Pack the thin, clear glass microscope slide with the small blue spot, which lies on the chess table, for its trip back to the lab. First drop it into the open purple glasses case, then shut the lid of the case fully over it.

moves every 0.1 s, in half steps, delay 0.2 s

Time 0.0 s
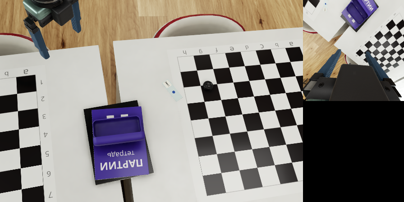C566 R469644343500600500436500423080e513612396

hold
R510506501500502500500e507496505
R524516502500504500500e520492516
R540526505500512500500e534488529
R552532507500524500500e541484537
R557534507500534500500e540482539
R555534504500536500500e536482540
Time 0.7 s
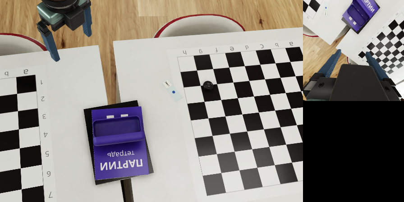C566 R477649344500600500428500430080e519610402

R553532505500536500500e527486533
R552532507500536500500
R552532507500536500500
R553534505500536500500
R552534503500536500500
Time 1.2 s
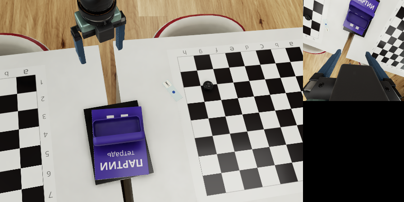C566 R490658346500600500410500456080e526608409

R553534505500534500500
R554532506500534500500
R554532506500536500500e515510523
R552532507500536500500
R551532508499536498500
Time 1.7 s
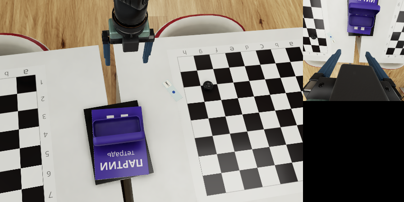C566 R505667347499600500401499489080e532615416

R551532508499536498500
R552534507500536500500
R551536506500536500500
R549538505500536500500
R546542504500536500500
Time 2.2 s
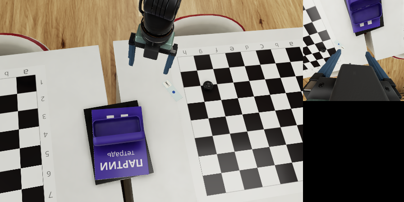C566 R520677349499600500403499524080e535619422

R543542503499536498500e504510511
R541544504499536498500e501522506
R540548505500536500500e499528507
R534552504500536500500
R531552503499536498500
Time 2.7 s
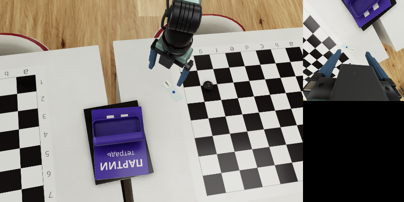C566 R532689350499600500417499556080e536624425

R527560503499534498500
R524570502500532500500
R516568500500522500500
R506552499499510498500
R501532502
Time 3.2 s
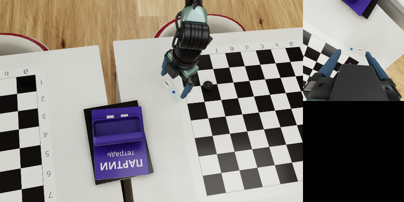C566 R540706351499600501439499579080e535632425

hold
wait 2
R500500500
hold
R500506500500498500500
R499510503500496500500
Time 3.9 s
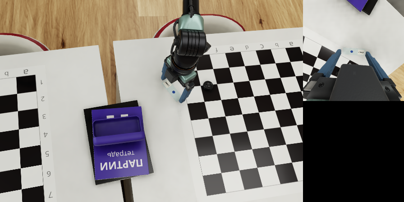C566 R541712351500600500441500581080e534636425

R497510504
R499508503
R500508500
R500506500
R500504500e501494497
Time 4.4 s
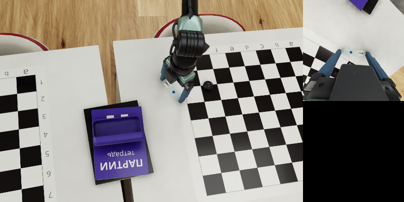C566 R540714352500600500440500580080e534637425

R500504500
R500504500
R500500500
hold
hold
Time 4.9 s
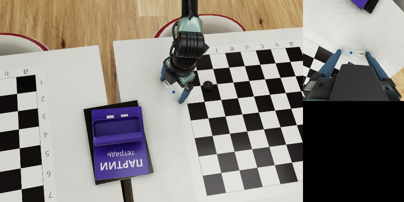C566 R540715352500600500440500580080e534637425

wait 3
R500500500500500500492
R498500501
hold
R497492499
R494478494500498500496
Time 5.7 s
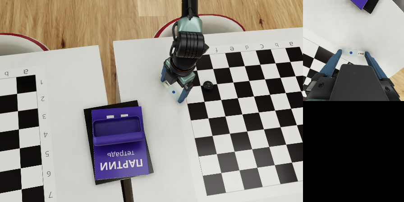C566 R540715352500600500440500580075e534637425

R486460487500488500500
R473446476500474500500
R461448467500462500500
R450462459501452502500
R443476452501448502500e474484450
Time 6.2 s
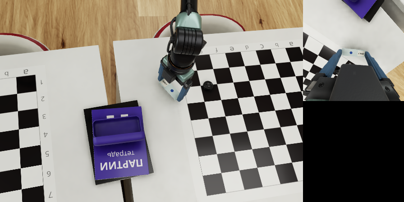C566 R537707349500600500432500573075e534633423

R439488449500450500500e469490449
R438494447500450500500e463498450
R438496447500448500500
R436498447499448498500
R434502448497448499500
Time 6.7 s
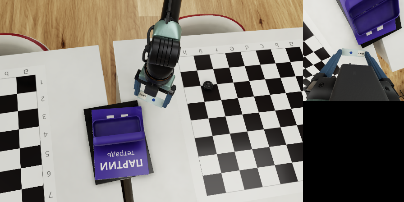C566 R521700336500600501406499533075e526631410

R438506450498454501500
R442508454500462500500
R454506464500476500500
R470504475498490501500
R486502487
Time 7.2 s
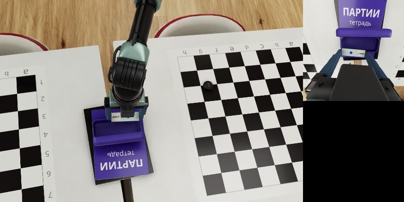C566 R503701322500600501401500488075e510631396

R494502497
hold
hold
R503502501
R505512497501500497500
